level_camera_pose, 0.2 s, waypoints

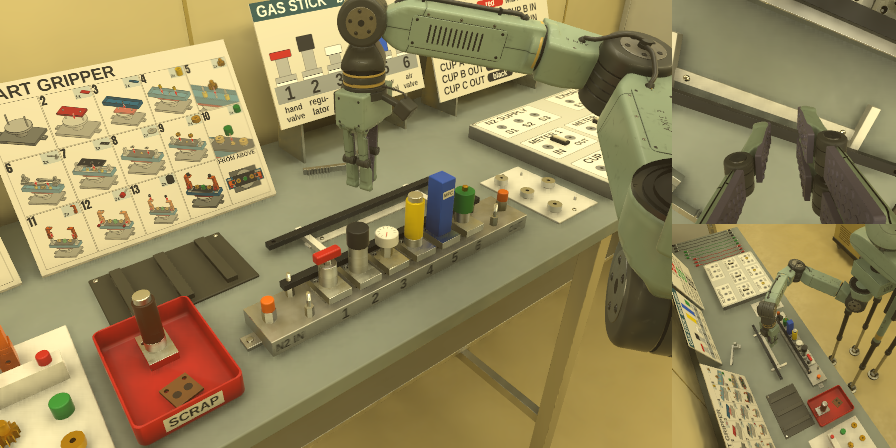R 32 424 793, 0 100 -1, -57 -1 -82, 21. Base. Camera 526, -2 55 84, 100 4 0
R508606448500600499443499418021 B500500500

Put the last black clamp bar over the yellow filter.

R507610452500600500489500401021
